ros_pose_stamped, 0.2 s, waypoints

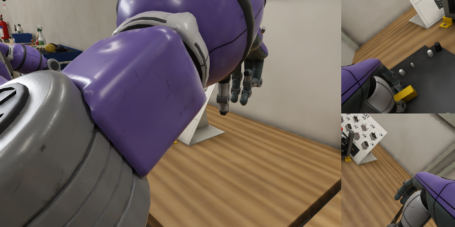R 398 -369 307, 0 0 -100, 95 30 0, 50, tips 15 14 124, 23 79 125, 6 80 126, -10 40 66. L 457 584 22, -1 0 -100, -100 2 1, 11, tips 15 -33 124, 23 -59 125, 6 -59 125, -10 -40 63. Base. Camera 44 -641 451, 58 73 -36, 78 -62 0
right_pose: {position: {x: 0.3976, y: -0.3692, z: 0.3073}, orientation: {x: 0.592, y: 0.806, z: 0.000, w: 0.000}}
right_gripper: {position: 0.0504}
right_thumb: {thumb_x: 0.0152, thumb_y: 0.0143, thumb_z: 0.1243}
right_index: {index_x: 0.0234, index_y: 0.0794, index_z: 0.1254}
right_middle: {middle_x: 0.0058, middle_y: 0.0800, middle_z: 0.1258}
right_ring: {ring_x: -0.0098, ring_y: 0.0400, ring_z: 0.0658}
left_pose: {position: {x: 0.4575, y: 0.5843, z: 0.0222}, orientation: {x: 0.701, y: -0.714, z: -0.002, w: 0.003}}
left_gripper: {position: 0.0110}
left_thumb: {thumb_x: 0.0147, thumb_y: -0.0330, thumb_z: 0.1239}
left_index: {index_x: 0.0232, index_y: -0.0590, index_z: 0.1252}
left_middle: {middle_x: 0.0059, middle_y: -0.0590, middle_z: 0.1254}
left_ring: {ring_x: -0.0097, ring_y: -0.0405, ring_z: 0.0629}
base: {forward: 0.0000, left: 0.0000, turn_left: 0.000}

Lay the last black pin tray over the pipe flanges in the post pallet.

right_pose: {position: {x: 0.3977, y: -0.3691, z: 0.3073}, orientation: {x: 0.592, y: 0.806, z: 0.000, w: 0.000}}
right_thumb: {thumb_x: 0.0154, thumb_y: 0.0144, thumb_z: 0.1243}
right_middle: {middle_x: 0.0057, middle_y: 0.0807, middle_z: 0.1258}
right_ring: {ring_x: -0.0098, ring_y: 0.0400, ring_z: 0.0655}
left_pose: {position: {x: 0.4576, y: 0.5845, z: 0.0221}, orientation: {x: 0.701, y: -0.713, z: -0.001, w: 0.003}}
left_gripper: {position: 0.0000}
left_thumb: {thumb_x: 0.0167, thumb_y: -0.0518, thumb_z: 0.1175}
left_index: {index_x: 0.0222, index_y: -0.0500, index_z: 0.1222}
left_middle: {middle_x: 0.0054, middle_y: -0.0498, middle_z: 0.1215}
left_ring: {ring_x: -0.0097, ring_y: -0.0405, ring_z: 0.0606}
base: {forward: 0.0000, left: 0.0001, turn_left: 0.000}
